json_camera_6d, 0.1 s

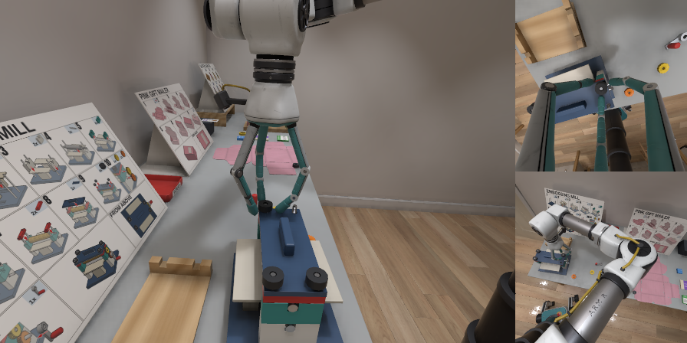R 13 56 459, -5 92 38, 74 -22 64, 36, tips 0 -25 200, 21 12 199, -21 13 200. Base. Camera 364, 5 -92 -38
{"arm": {"position": [0.013, 0.056, 0.459], "rotation": [-0.672, -0.311, 0.672, 0.739, -0.224, 0.635], "gripper": 0.036, "thumb": [0.000, -0.025, 0.200], "index": [0.021, 0.012, 0.199], "middle": [-0.021, 0.013, 0.200]}, "base": [0.000, 0.000, 0.000]}

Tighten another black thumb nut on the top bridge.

{"arm": {"position": [0.014, 0.057, 0.458], "rotation": [-0.985, -0.106, 0.139, 0.169, -0.369, 0.914], "gripper": 0.036, "thumb": [0.000, -0.025, 0.200], "index": [0.021, 0.012, 0.199], "middle": [-0.021, 0.013, 0.200]}, "base": [0.000, 0.000, 0.000]}
